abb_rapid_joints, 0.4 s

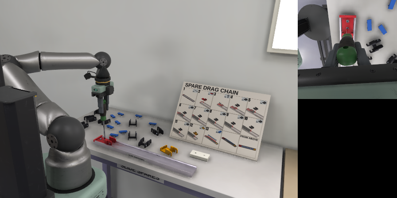R joints -87 66 -107 126 -119 -89 43, 380 120 180, 0 0 -100, 100 8 0, 32. Torso joints 530. Base. Camera -469 -567 603, 83 45 -32, 48 -88 2
MoveAbsJ [-87.0,65.9,-107.0,126.5,-119.3,-88.6,42.7], vmax, fine, tool0;
g_MoveTo 31.6;
Set_torso [529.9];
Set_base [0.0,0.0,0.0];

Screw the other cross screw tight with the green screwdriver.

MoveAbsJ [-85.6,70.4,-108.8,127.2,-116.7,-92.5,67.1], vmax, fine, tool0;
g_MoveTo 22.3;
Set_base [0.0,0.2,0.0];
